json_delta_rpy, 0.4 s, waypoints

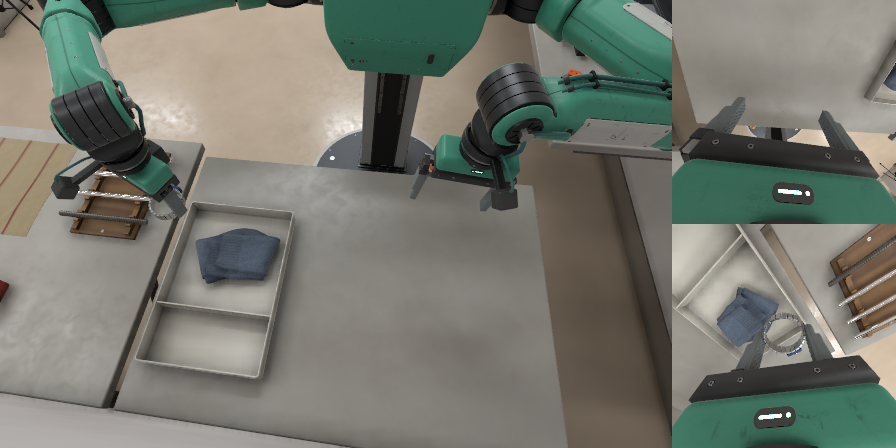R 569 -381 957, 0 0 -100, -42 -91 0, 58. L 510 111 979, 0 -12 -99, 0 -99 12, 110. Base. Camera 864 -13 1514, -46 -10 -88, -15 99 -3

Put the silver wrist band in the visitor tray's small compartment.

{"right": {"position": {"x": 42.1, "y": 19.4, "z": 0.8}, "rotation": {"roll": 0.0, "pitch": -0.3, "yaw": 0.0}, "grip": 0.50}, "left": {"position": {"x": -16.2, "y": 59.1, "z": -2.4}, "rotation": {"roll": 3.9, "pitch": 0.5, "yaw": 0.0}}, "base": {"forward": -0.1, "left": 0.0, "turn_left": 0.0}}
